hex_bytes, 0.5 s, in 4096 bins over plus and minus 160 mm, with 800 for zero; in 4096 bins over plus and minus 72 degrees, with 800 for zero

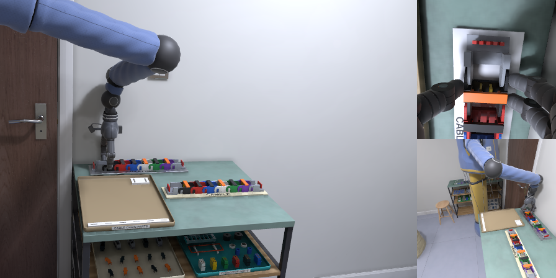R -352 675 1796, 0 100 0, -32 0 95, 56, tips 0 -40 176, 15 38 178, -15 38 178. Base. Camera 717, 3 29 96, 100 -10 0

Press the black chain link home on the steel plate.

8007FC7E0800800800C0E80089E7DD8007837E88007807E7800800800
